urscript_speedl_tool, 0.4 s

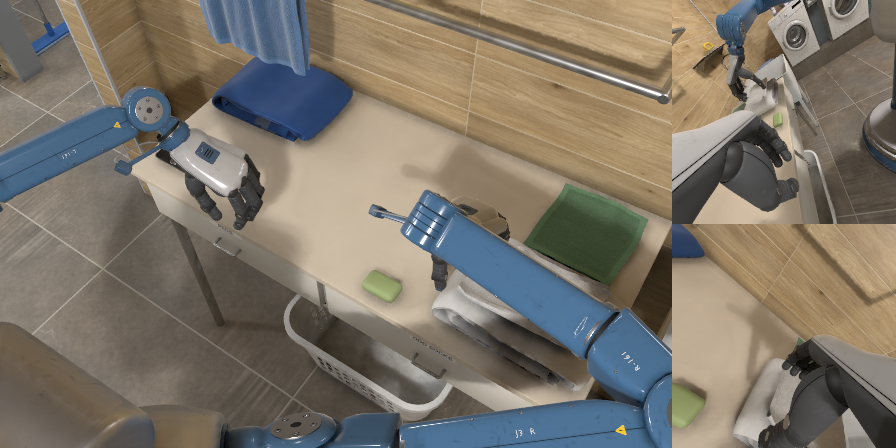R 168 1023 710, 6 100 -4, 58 0 81, 112, tips 21 0 177, 30 133 178, 6 133 178, -17 134 173, -39 135 152. L -292 1007 824, 0 100 0, -94 0 35, 32, tips 21 -40 176, 30 -93 178, 6 -93 178, -18 -94 172, -39 -96 156. Camera 2051, -5 79 62, 100 7 0

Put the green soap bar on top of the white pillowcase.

speedl(in_tool([0.028, -0.015, 0.004, 0.00, 0.00, 0.00]), a=5) # right
rq_move(59) # right
set_thumb([0.000, 0.010, 0.000]) # right
set_index([0.000, -0.017, 0.002]) # right
set_middle([0.000, -0.013, 0.000]) # right
set_ring([0.000, -0.013, 0.000]) # right
set_little([0.000, -0.011, 0.005]) # right
speedl(in_tool([0.000, 0.000, 0.000, 0.00, 0.00, 0.00]), a=5) # left
rq_move(195) # left
set_thumb([0.000, 0.000, 0.000]) # left
set_index([0.000, 0.000, 0.000]) # left
set_middle([0.000, 0.000, 0.000]) # left
set_ring([0.000, 0.000, 0.000]) # left
set_little([0.000, 0.000, 0.000]) # left
